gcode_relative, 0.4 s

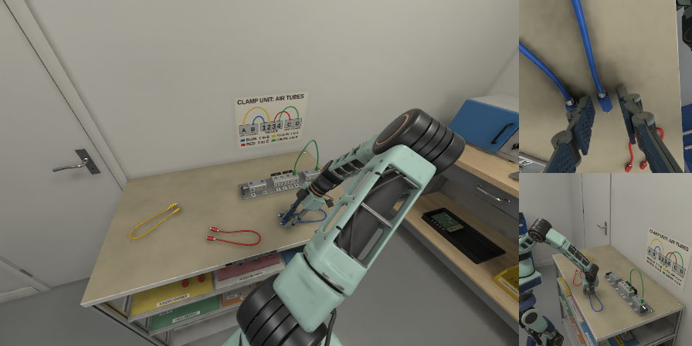R 292 -335 897, 26 42 -87, -85 53 0, 32. Base. Head -40 39. Camera -14 80 1554, 60 -50 -63, -64 -77 0

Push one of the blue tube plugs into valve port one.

G91 G1 X0.0 Y0.1 Z-0.4 A0.0 B0.0 C0.0 S0.0
